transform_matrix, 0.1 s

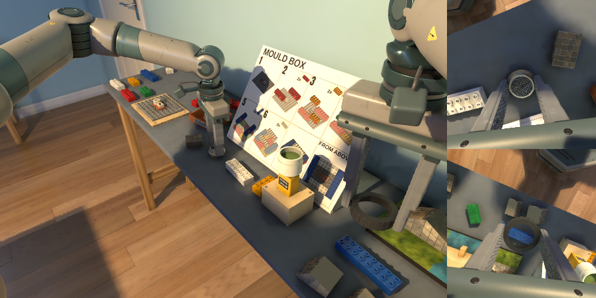R 628 -48 232, -2 0 -100, -45 90 1, 58. L 578 467 24, 0 0 -100, 0 100 0, 43. Camera 342 -256 559, 27 77 -58, 92 -38 -6
right matrix: -0.895 -0.445 -0.021 0.628 -0.445 0.895 0.002 -0.048 0.018 0.011 -1.000 0.232; gripper: 0.058
left matrix: -1.000 0.000 -0.002 0.578 0.000 1.000 -0.003 0.467 0.002 -0.003 -1.000 0.024; gripper: 0.043

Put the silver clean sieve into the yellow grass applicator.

right matrix: -0.895 -0.445 -0.020 0.628 -0.446 0.895 0.003 -0.048 0.016 0.011 -1.000 0.232; gripper: 0.049
left matrix: -1.000 0.000 -0.002 0.578 0.000 1.000 -0.002 0.467 0.002 -0.002 -1.000 0.024; gripper: 0.036
